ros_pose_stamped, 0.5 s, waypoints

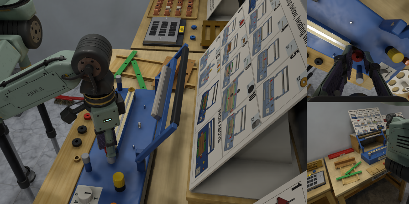R 598 -352 114, 0 0 -100, 51 -86 0, 22. Base. Camera 793 -821 660, -13 76 -64, 99 14 -4
pose: {position: {x: 0.5983, y: -0.3518, z: 0.1145}, orientation: {x: 0.965, y: 0.262, z: -0.002, w: 0.001}}
gripper: {position: 0.0224}
base: {forward: 0.0000, left: 0.0000, turn_left: 0.000}

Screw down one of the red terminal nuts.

pose: {position: {x: 0.5985, y: -0.3516, z: 0.1145}, orientation: {x: 0.969, y: 0.248, z: -0.002, w: 0.001}}
gripper: {position: 0.0366}
base: {forward: 0.0000, left: -0.0001, turn_left: 0.000}
